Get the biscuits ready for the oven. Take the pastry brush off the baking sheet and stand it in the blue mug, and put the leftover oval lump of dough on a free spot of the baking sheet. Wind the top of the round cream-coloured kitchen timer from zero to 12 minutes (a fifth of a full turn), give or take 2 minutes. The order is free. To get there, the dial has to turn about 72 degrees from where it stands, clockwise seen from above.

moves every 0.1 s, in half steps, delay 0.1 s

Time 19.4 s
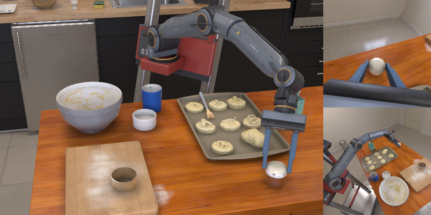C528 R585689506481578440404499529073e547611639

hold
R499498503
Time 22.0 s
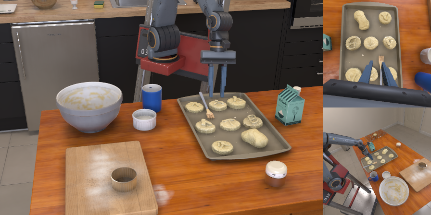C528 R551680617499596472400497495032e508551710

R464520603513490498500
R467520593513492498500
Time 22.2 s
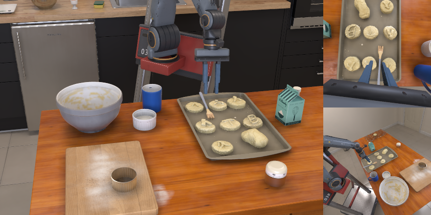C528 R546682629500597476400498491032e504550717

R475516573511492498500
R482510551507494500500
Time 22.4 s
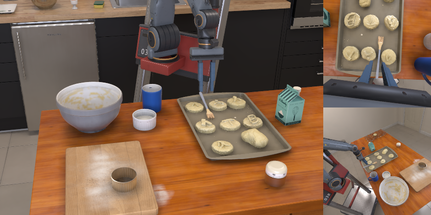C528 R543684638502598480401499488032e500550724

R491506526
hold
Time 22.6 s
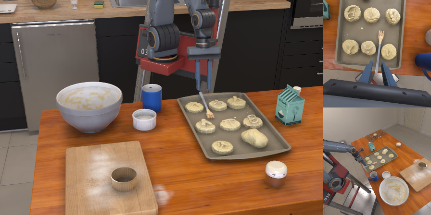C528 R542685642502598482401500486032e498550727

hold
R500500500
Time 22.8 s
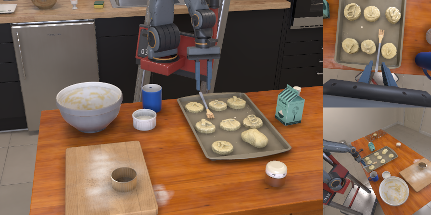C528 R541685643502598482401500486032e498550728

R500502500
R498514497
R498530494
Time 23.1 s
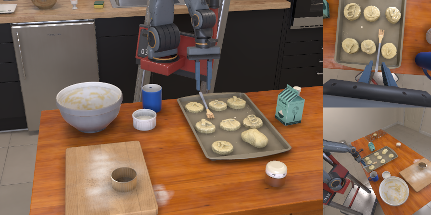C528 R541685643502598482401500486032e498550727

R499542491
R500546490500498500500
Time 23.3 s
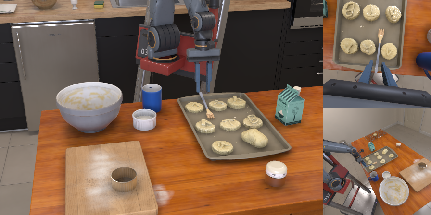C528 R541688642502598483401500486032e500550725

R499536491
R499522496
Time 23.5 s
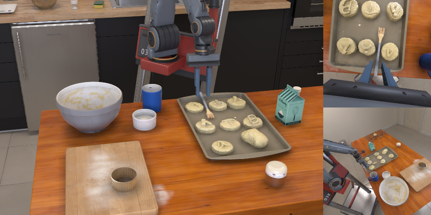C528 R541693641502599483401500486032e502550720

R499508498
hold
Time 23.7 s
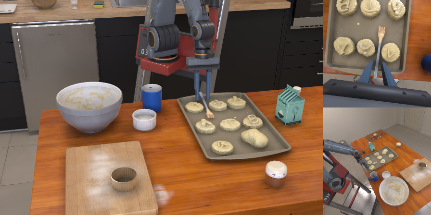C528 R541696641502599483401500485032e504550718

R500500500
R500500500499500498468
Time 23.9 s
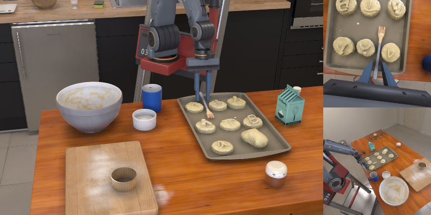C528 R541696640502598483401500485032e504550717

R500500500
R500500500
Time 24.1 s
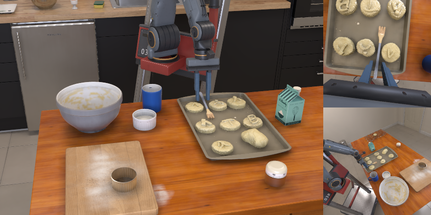C528 R541696640503598483401500485032e504550717

hold
hold
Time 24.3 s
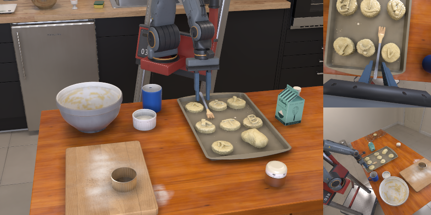C528 R541696640503598482401500485032e504550718

hold
hold
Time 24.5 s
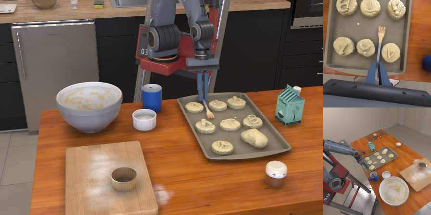C528 R541696640503598482401500485010e504550717

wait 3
R500492500
R498480501501500502500
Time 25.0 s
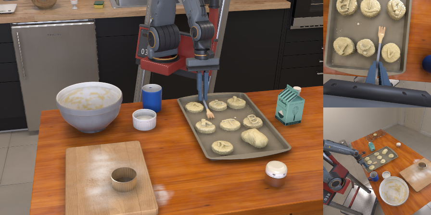C528 R541696640503598482401500485010e504550717

R493464500505498504500
R486450500511494505500
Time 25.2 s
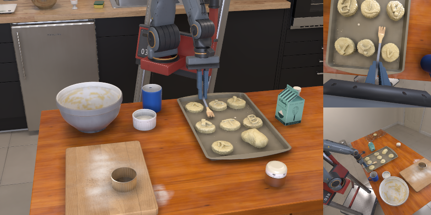C528 R541694641502599483401500485010e503550719

R474436501516490509500
R462428502521488512500
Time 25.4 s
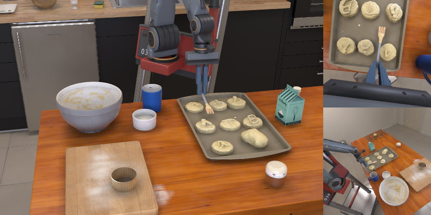C528 R539688641501599487402499482010e501550722

R455426502527486515500
R451426500529484517500
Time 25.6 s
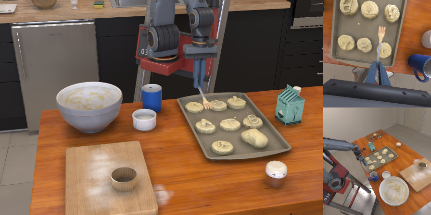C528 R535680641497600495403496477010e500550724

R450428498530484518500
R447430497530482518500
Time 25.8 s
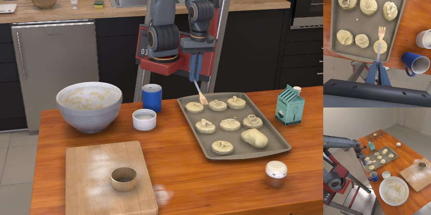C528 R529672641491599505405493471010e500550724

R446434496530482518500
R445436494530484518500
